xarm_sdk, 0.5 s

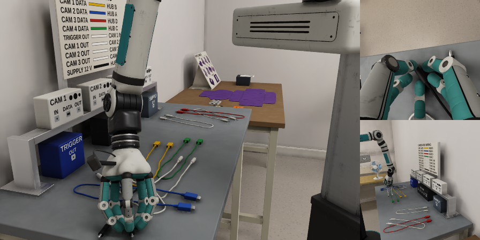R 112 488 23, -49 16 -86, 81 -28 -51, 27, tips 0 -21 146, 19 -6 146, 13 17 146, -13 17 146, -20 -6 146. Base. Camera -411 653 401, 84 -45 -29, -47 -88 0
arm.set_servo_cartesian([111.8, 488.2, 22.8, -149.2, 0.4, 71.3])
arm.set_gripper_position(144)
arm.move_thumb(0.0, -21.3, 146.4)
arm.move_index(18.8, -6.3, 146.1)
arm.move_middle(12.7, 17.1, 146.3)
arm.move_ring(-12.9, 17.4, 146.4)
arm.move_little(-20.4, -6.4, 146.2)
base.move(0.0, 0.0, 0.0)

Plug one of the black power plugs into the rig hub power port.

arm.set_servo_cartesian([115.1, 487.8, 25.2, -139.0, 0.0, 71.4])
arm.set_gripper_position(141)
arm.move_thumb(0.0, -22.2, 146.4)
arm.move_index(18.7, -6.3, 146.1)
arm.move_middle(12.0, 16.9, 146.2)
arm.move_ring(-12.9, 18.1, 146.4)
arm.move_little(-20.3, -6.3, 146.3)
